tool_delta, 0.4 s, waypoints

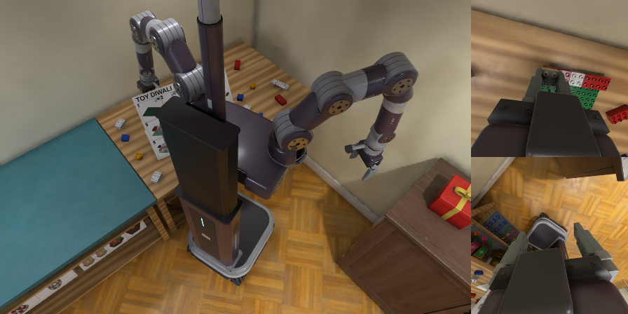R 497 1014 625, 0 100 0, 26 0 -97, 94. L -435 1097 1106, -20 96 22, 74 0 67, 30. Base. Camera 1148, 0 83 55, 100 0 0

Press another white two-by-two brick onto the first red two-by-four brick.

R500501500500500500500 L496499510500500501470 B500500500
